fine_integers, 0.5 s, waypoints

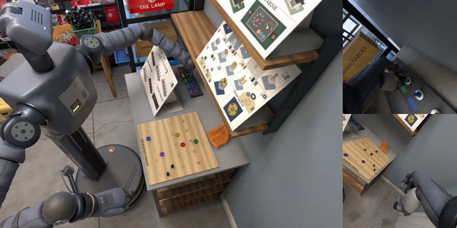R 441 -300 352, 0 0 -100, 76 64 0, 11, tips 17 28 107, 17 66 108, 6 43 74, -10 40 66, -21 39 60. L 448 648 75, 0 2 -100, 31 -95 -2, 5, tips 15 -37 125, 25 -57 126, 6 -57 125, -11 -43 56, -22 -42 51. Base. Camera 662 -400 1082, -19 55 -81, 95 31 -1
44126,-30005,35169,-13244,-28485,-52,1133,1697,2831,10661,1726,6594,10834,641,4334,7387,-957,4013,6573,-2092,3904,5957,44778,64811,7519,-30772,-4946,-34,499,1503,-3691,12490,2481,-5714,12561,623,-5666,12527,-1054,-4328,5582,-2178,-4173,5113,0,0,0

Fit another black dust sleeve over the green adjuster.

44118,-30031,35166,-13243,-28485,-54,1163,1697,2837,10660,1711,6580,10823,639,4340,7308,-962,4004,6573,-2133,3905,5888,44778,64861,6179,-30768,-4955,-46,0,1658,-4991,12087,2289,-4985,12296,599,-5134,12303,-1078,-4366,5549,-2124,-4135,5166,7,2,4
